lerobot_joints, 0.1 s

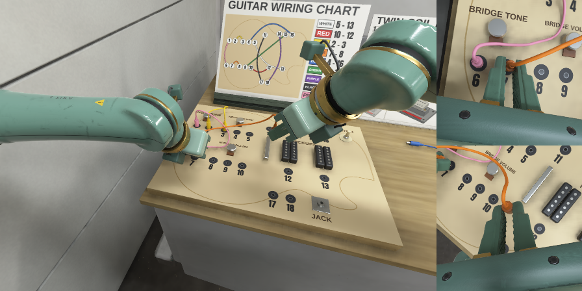R joints 119 49 -96 125 -123 75 -154, 510 -118 142, 48 32 -82, 57 -82 0, 10. L joints 105 31 -98 114 80 -83 97, 552 60 53, 55 -18 -82, -31 -95 0, 10. Torso joints 249. Base. Head 0 43. Camera 188 0 408, 73 0 -68, 0 -100 0
{"right_j1.pos": 118.6, "right_j2.pos": 48.8, "right_j3.pos": -96.0, "right_j4.pos": 125.1, "right_j5.pos": -123.3, "right_j6.pos": 75.0, "right_j7.pos": -154.0, "right_grip.pos": 9, "left_j1.pos": 104.8, "left_j2.pos": 30.9, "left_j3.pos": -98.0, "left_j4.pos": 114.3, "left_j5.pos": 80.1, "left_j6.pos": -83.3, "left_j7.pos": 97.2, "left_grip.pos": 9, "t1.pos": 248.8, "forward.pos": 0.0, "left.pos": 0.0, "turn_left.pos": 0.0, "pan.pos": 0.0, "tilt.pos": 43.1}

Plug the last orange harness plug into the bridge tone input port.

{"right_j1.pos": 118.6, "right_j2.pos": 48.8, "right_j3.pos": -96.0, "right_j4.pos": 125.1, "right_j5.pos": -123.3, "right_j6.pos": 75.0, "right_j7.pos": -154.0, "right_grip.pos": 0, "left_j1.pos": 104.5, "left_j2.pos": 31.1, "left_j3.pos": -98.1, "left_j4.pos": 114.4, "left_j5.pos": 79.5, "left_j6.pos": -83.1, "left_j7.pos": 97.2, "left_grip.pos": 0, "t1.pos": 248.8, "forward.pos": 0.0, "left.pos": 0.0, "turn_left.pos": 0.0, "pan.pos": -0.1, "tilt.pos": 43.0}
